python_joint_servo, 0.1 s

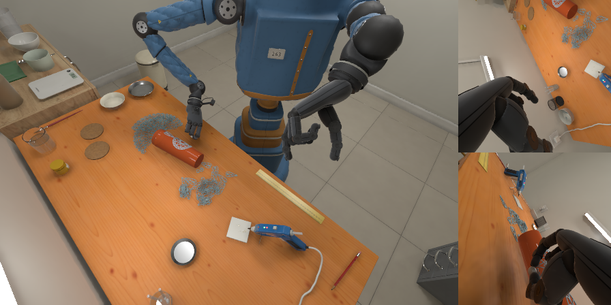R joints 13 81 -77 126 -49 -63 98, 335 -400 45, 44 -33 -84, 90 24 37, 2, tips 17 32 108, 25 57 109, 6 45 63, -14 43 57. L joints 105 -22 -30 12 49 -65 -95, 712 -97 452, 76 6 -65, 18 94 29, 46, tips 17 -4 123, 27 -88 125, 6 -44 74, -13 -40 66. Torso joints 382. Camera 958 -276 789, -59 5 -81, 1 100 5
right.servo_j([0.223, 1.416, -1.350, 2.205, -0.860, -1.104, 1.708])
right.gripper.move(0.002)
right.move_thumb(0.017, 0.032, 0.108)
right.move_index(0.025, 0.057, 0.109)
right.move_middle(0.006, 0.045, 0.063)
right.move_ring(-0.014, 0.043, 0.057)
left.servo_j([1.830, -0.388, -0.519, 0.206, 0.852, -1.134, -1.654])
left.gripper.move(0.046)
left.move_thumb(0.017, -0.004, 0.123)
left.move_index(0.027, -0.088, 0.125)
left.move_middle(0.006, -0.044, 0.074)
left.move_ring(-0.013, -0.040, 0.066)
torso.move(0.382)

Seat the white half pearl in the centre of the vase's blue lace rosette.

right.servo_j([0.232, 1.429, -1.341, 2.216, -0.843, -1.094, 1.700])
right.gripper.move(0.000)
right.move_thumb(0.019, 0.039, 0.105)
right.move_index(0.024, 0.051, 0.106)
right.move_ring(-0.013, 0.043, 0.057)
left.servo_j([1.838, -0.392, -0.516, 0.191, 0.855, -1.130, -1.660])
left.move_thumb(0.017, -0.003, 0.123)
left.move_index(0.028, -0.088, 0.125)
